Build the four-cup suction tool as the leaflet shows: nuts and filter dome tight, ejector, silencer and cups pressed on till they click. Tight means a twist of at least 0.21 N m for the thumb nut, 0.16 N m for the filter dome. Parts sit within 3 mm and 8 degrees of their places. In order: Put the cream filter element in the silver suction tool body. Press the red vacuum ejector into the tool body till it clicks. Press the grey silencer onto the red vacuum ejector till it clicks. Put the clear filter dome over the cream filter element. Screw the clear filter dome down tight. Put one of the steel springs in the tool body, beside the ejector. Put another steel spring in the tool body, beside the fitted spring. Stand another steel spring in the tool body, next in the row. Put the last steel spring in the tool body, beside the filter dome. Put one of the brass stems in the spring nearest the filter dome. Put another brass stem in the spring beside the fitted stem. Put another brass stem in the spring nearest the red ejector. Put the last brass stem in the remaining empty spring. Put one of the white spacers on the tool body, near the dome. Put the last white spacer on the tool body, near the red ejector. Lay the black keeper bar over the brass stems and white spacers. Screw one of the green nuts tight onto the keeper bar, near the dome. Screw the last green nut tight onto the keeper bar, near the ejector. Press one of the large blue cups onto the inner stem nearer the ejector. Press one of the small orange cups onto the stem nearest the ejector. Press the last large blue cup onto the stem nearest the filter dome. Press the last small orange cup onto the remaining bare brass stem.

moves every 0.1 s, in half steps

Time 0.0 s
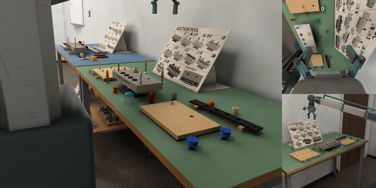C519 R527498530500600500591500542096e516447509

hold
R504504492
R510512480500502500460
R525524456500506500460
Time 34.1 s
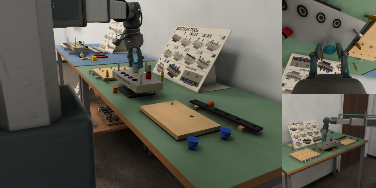C519 R494553504510599510427501569045e480496476

R498502501496500506500
R501502502489500512500
R501502502484500516500
R503502501484500516500
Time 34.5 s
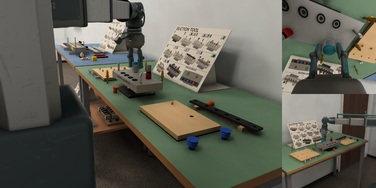C519 R494553505504600503427500569045e482496479

R501502502489500512500
hold
hold
R500500500500500500478
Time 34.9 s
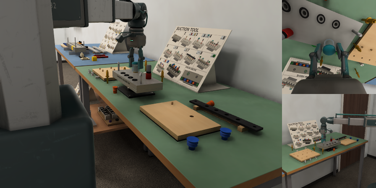C519 R494553505500600500427500569045e485496482

hold
R500500500
hold
hold
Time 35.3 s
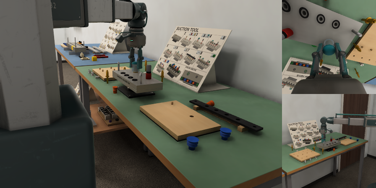C519 R494553505500600500427500569033e485496482

hold
hold
hold
R500500500500546500500
R500500500500590500500
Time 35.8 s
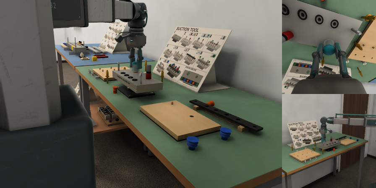C519 R494553505500600500438500578033e485496482

R500500500500622500500
R500500500500630500500
R500500500500632500500
R500500500500634500500
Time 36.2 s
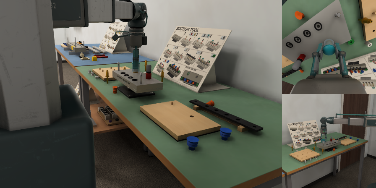C519 R494553505500600500511500599033e485496482

R500500500500634500500
R500500500500634500500
R500500500500632500500
R500500500500632500500
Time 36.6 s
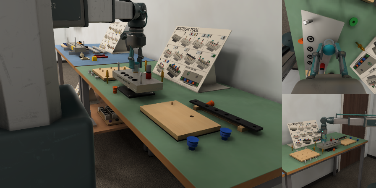C519 R494553505500600500573500568033e485496482

R500500500500634500500
R500500500500634500500
R500500500500634500500
R500500500500632500500
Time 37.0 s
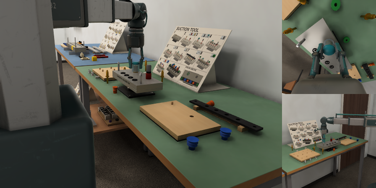C519 R494553505500600500599500485033e485496482

R500500500500634500500
R500500500500634500500
R500500500500634500500
R500500500500632500500
